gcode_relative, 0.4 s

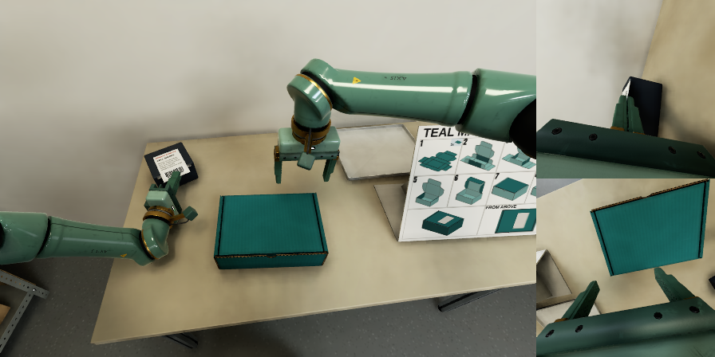R 494 -76 190, 0 0 -100, -5 100 0, 96. L 589 260 76, 100 -6 -2, -2 -1 -100, 0. Base. Head 0 50. Camera 136 0 609, 64 0 -77, 0 -100 0

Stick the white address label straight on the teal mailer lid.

T2 G91 G1 X0.1 Y-0.2 Z6.2 A0.0 B0.0 C0.0 S0.0
